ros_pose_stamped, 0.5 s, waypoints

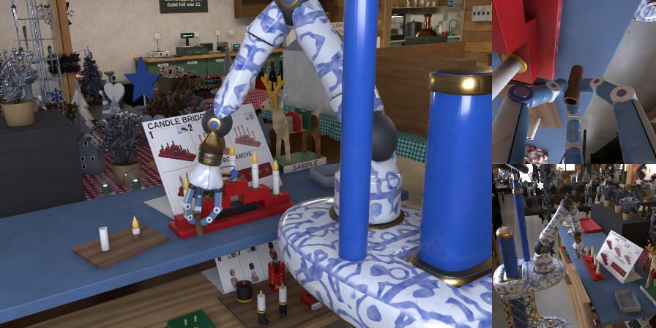R 390 252 67, 9 23 -97, -95 32 -1, 16, tips 0 -17 146, 14 7 146, -13 7 146. Base. Camera -634 700 547, 83 -48 -29, -51 -86 -3
pose: {position: {x: 0.3903, y: 0.2518, z: 0.0674}, orientation: {x: -0.577, y: 0.807, z: 0.069, w: 0.103}}
gripper: {position: 0.0156}
thumb: {thumb_x: 0.0000, thumb_y: -0.0170, thumb_z: 0.1458}
index: {index_x: 0.0138, index_y: 0.0072, index_z: 0.1461}
middle: {middle_x: -0.0132, middle_y: 0.0068, middle_z: 0.1463}
base: {forward: 0.0000, left: 0.0000, turn_left: 0.000}

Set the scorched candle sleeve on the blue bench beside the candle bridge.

pose: {position: {x: 0.3907, y: 0.2503, z: 0.0491}, orientation: {x: -0.573, y: 0.801, z: 0.095, w: 0.142}}
gripper: {position: 0.0002}
thumb: {thumb_x: 0.0000, thumb_y: -0.0108, thumb_z: 0.1429}
index: {index_x: 0.0087, index_y: 0.0023, index_z: 0.1431}
middle: {middle_x: -0.0093, middle_y: 0.0029, middle_z: 0.1444}
base: {forward: 0.0000, left: 0.0001, turn_left: 0.000}
